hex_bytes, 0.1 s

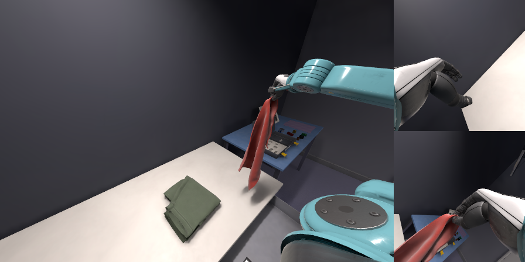R 337 138 575, 12 82 56, 17 -57 80, 0, tips 15 41 123, 21 56 125, 4 55 125. L -535 317 80, -13 96 23, 45 26 -85, 56, tips 15 -11 125, 22 -82 125, 4 -83 125. Base. Head -38 28. Camera 1600, 0 47 88, 100 0 0

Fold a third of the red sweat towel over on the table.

800800800800800800FFF800800800800800800800800800800800800800800800687800800800800800800800800800800800800800800
